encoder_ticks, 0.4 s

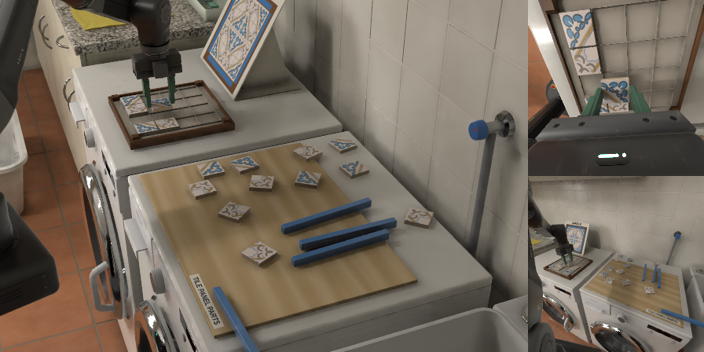R joints -32 54 65 0 61 -43, 615 265 67, -1 -1 -100, 96 -27 0, 48. Torso joints 490. Base. Camera -176 -1273 928, 49 69 -54, 81 -59 -1
1688,2668,2784,2046,2744,1561,48,490,0,0,2048

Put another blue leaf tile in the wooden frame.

1689,2672,2786,2051,2733,1555,38,490,0,0,2048
